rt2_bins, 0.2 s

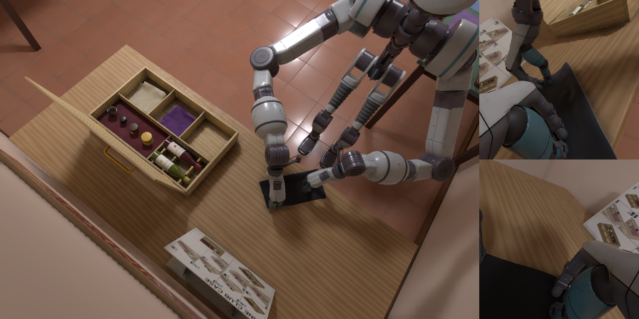R 849 -61 841, 0 0 -100, 80 60 0, 11, tips 21 42 153, 30 73 154, 6 73 154. L 693 43 840, 0 0 -100, -84 55 0, 2, tips 21 -46 153, 30 -69 154, 6 -69 154. Base. Camera 1333 -40 2197, -37 -17 -91, -58 81 8

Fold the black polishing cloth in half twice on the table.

0 128 134 128 128 129 144 230 128 128 128 128 128 128 128 128 128 122 124 128 127 128 144 246 128 128 128 128 128 128 128 128 128 128 128 128
